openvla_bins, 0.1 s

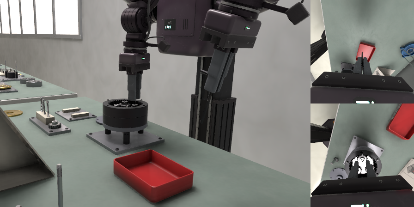R -60 -23 791, -4 97 22, -35 19 -92, 22. L 104 -34 487, -23 90 38, -66 14 -74, 5. Base. Camera 293, 4 -97 -22

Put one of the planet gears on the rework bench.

128 128 128 128 128 128 51 128 128 128 128 128 128 0 128 128 128
